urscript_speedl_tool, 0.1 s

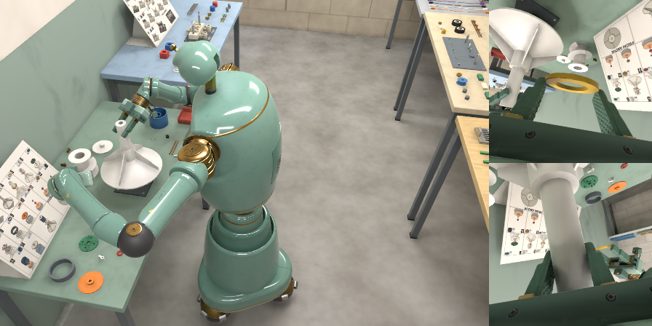R -468 983 1214, -52 51 -68, 80 0 -61, 39. L -549 982 963, -20 64 74, -97 0 -26, 64. Base. Camera 1992, 0 69 73, 100 0 0

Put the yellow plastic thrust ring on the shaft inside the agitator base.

speedl(in_tool([0.077, 0.001, 0.046, 0.00, 0.00, 0.00]), a=5) # right
rq_move(255) # right
speedl(in_tool([0.000, 0.000, 0.000, 0.00, 0.00, 0.00]), a=5) # left
rq_move(115) # left
set_base([0.000, 0.000, 0.00])
